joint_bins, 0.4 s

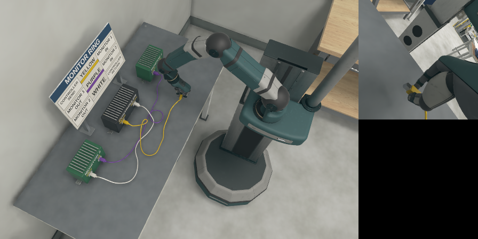R joints 91 52 93 67 169, 46 -433 67, 12 -8 -99, -14 99 -9, 2, tips 15 35 123, 16 57 125, 6 45 63. Torso joints 713. Base. Camera 851 -127 1454, -43 -16 -89, -42 91 3

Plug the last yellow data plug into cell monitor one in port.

128 128 128 128 128 0 128 128 128 128 128 128 128 128 128 128 93 128 126
